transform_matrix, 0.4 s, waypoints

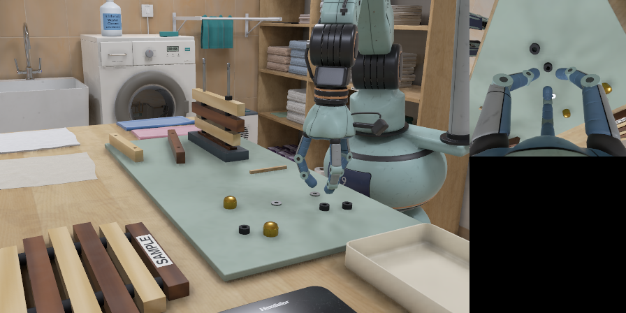R 395 220 70, 0 0 -100, 100 0 0, 31, tips 0 -24 147, 20 12 146, -20 11 146. Base. Camera 1039 795 363, -58 -77 -28, -80 60 1
matrix: -0.002 1.000 -0.001 0.395 1.000 0.002 -0.001 0.220 -0.001 -0.001 -1.000 0.070; gripper: 0.031; thumb: 0.000 -0.024 0.147; index: 0.020 0.012 0.146; middle: -0.020 0.011 0.146
base: 0.000 0.000 0.000

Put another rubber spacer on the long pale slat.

matrix: -0.002 1.000 0.000 0.396 1.000 0.002 -0.001 0.221 -0.001 0.000 -1.000 0.028; middle: -0.021 0.012 0.146
